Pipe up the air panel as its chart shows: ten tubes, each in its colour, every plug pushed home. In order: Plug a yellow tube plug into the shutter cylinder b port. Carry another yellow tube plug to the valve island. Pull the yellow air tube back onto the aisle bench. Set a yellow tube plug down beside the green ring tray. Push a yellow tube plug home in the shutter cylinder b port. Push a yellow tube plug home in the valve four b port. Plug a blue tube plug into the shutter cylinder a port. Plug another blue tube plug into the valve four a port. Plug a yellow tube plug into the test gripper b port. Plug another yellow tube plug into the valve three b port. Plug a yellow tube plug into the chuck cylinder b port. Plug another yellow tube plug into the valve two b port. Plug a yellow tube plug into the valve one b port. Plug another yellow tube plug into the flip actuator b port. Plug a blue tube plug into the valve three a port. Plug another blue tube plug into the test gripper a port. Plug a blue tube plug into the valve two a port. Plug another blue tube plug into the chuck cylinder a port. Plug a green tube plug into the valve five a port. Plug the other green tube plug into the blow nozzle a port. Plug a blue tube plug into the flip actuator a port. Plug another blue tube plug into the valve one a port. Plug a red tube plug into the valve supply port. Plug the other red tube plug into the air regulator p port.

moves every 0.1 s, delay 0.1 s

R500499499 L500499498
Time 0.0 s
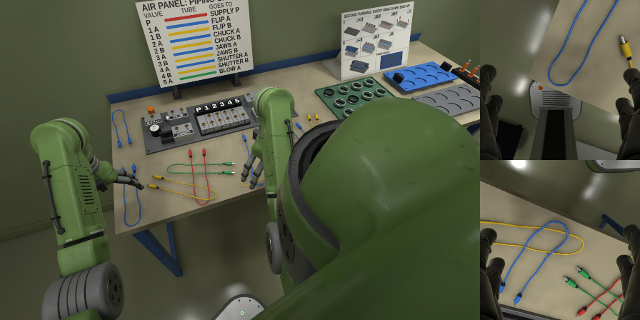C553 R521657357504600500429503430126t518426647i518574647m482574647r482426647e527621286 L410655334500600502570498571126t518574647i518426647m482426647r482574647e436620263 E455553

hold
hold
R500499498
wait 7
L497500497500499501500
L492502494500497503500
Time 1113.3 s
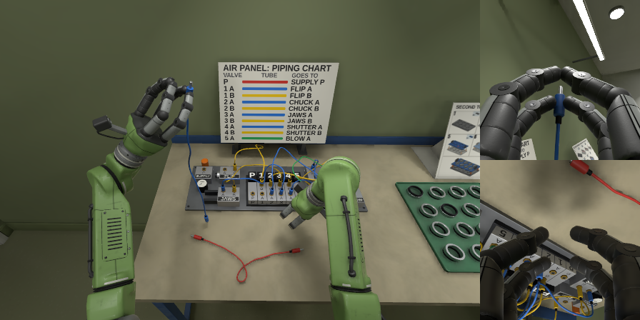C546 R542661344486597522423503436021t518481646i518518646m482519646r482482646e551624258 L473558347566430527544507410000t518507646i518494646m482489647r482511646e448626260 E500546

R489505496500497500500 L524502501500503500500
R490504496 L522502501500503500500
R490503497499498500500 L521503502500502500500
R491503497499498500500 L518505501500502501500
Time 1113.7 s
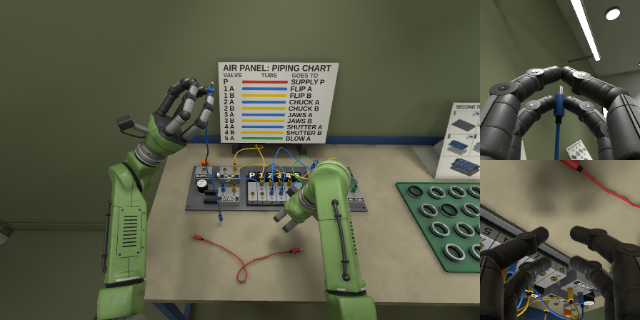C546 R537663342485597521426503433021t518481646i518518646m482519646r482482646e551625256 L482559348566429525541506409000t518507646i518494646m482489647r482511646e450626261 E500546

R492503497500498500500 L516506501500502501500
R493503497 L512508500500502500500
R494502497500498501500 L509509499
R496501497 L505510498
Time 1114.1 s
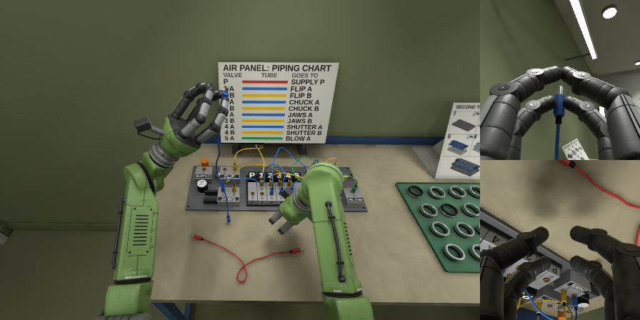C546 R534664341485597520427503432021t518481646i518518646m482519646r482482646e550626256 L488562349567430523538507408000t518507646i518494646m482489647r482511646e451627262 E500546

R497501498500499500500 L503509498
L502507499
R498500499 L502504499
R498500499 L501503499
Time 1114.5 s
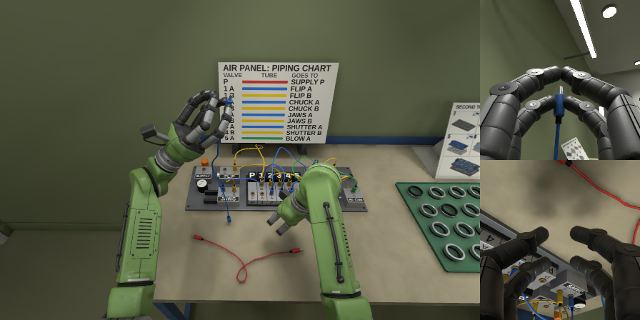C546 R533665341484597520428503430021t518481646i518518646m482519646r482482646e550626256 L490566349567430523538506408000t518507646i518494646m482489647r482511646e451628261 E500546

R498500498
L500501498
L500501498
R499500499500499500500
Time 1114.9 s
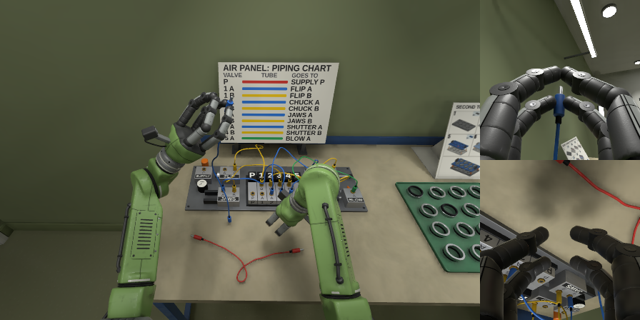C546 R532665341484597520428503430021t518481646i518518646m482519646r482482646e550626256 L490567349567430523538507408000t518507646i518494646m482489647r482511646e452629261 E500546

L500500499
L500500499
hold
hold
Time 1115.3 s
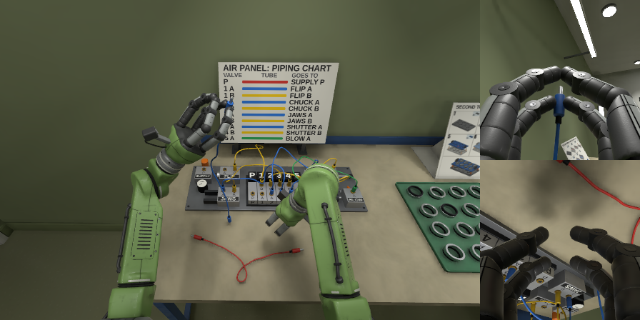C546 R532665341484597520429503430021t518481646i518518646m482519646r482482646e550626256 L490567349567430523538507408000t518507646i518494646m482489647r482511646e452629261 E500546

hold
hold
R497501499 Le500496500
R492504500
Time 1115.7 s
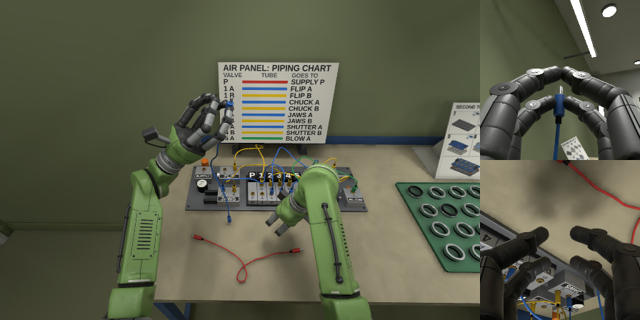C546 R532665341484597520429503430021t518481646i518518646m482519646r482482646e550626256 L490567349567430523538507408000t518507646i518494646m482489647r482511646e452629261 E500546

R486506501500499500500
R482509501500498500500
R481509501500498500500
R482510500500498499500
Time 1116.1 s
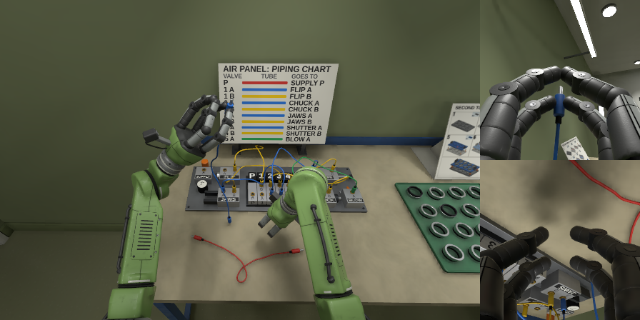C546 R526669342484597519430502429021t518481646i518518646m482519646r482482646e549627257 L490568349567430523538507408000t518507646i518494646m482489647r482511646e451629261 E500546

R482509501
R482508501500498500500
R481509501
R481508501500498500500
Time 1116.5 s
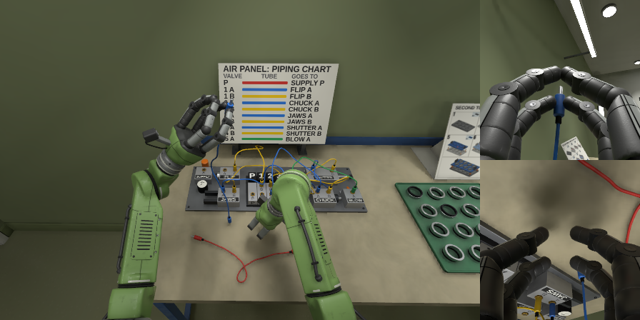C546 R518673342484597518432503427021t518481646i518518646m482519646r482482646e547628258 L490568349567430523538507408000t518507646i518494646m482489647r482511646e452629261 E500546

R482509500
R482509501500498500500
R482509501
R483508501
